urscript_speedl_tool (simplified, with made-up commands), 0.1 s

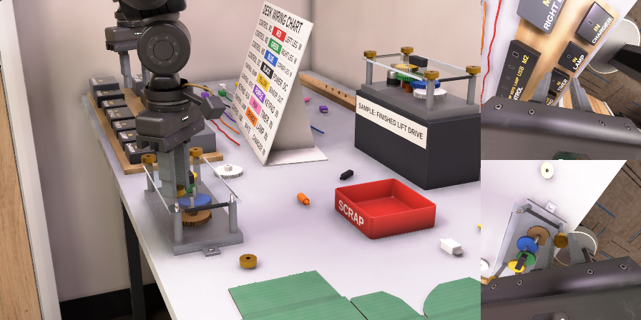R -108 361 876, 0 100 0, -45 0 -89, 25. L -240 318 1390, 0 100 0, -81 0 -59, 35. Base. Camera 1272, -1 35 94, 100 3 0

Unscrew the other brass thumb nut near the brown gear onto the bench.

right: speedl(in_tool([0.044, 0.049, 0.001, 0.00, 0.00, 0.57]), a=5)
right: rq_move(205)
left: speedl(in_tool([0.000, 0.000, 0.000, 0.00, 0.00, 0.00]), a=5)
left: rq_move(174)
set_base([0.000, 0.000, 0.00])
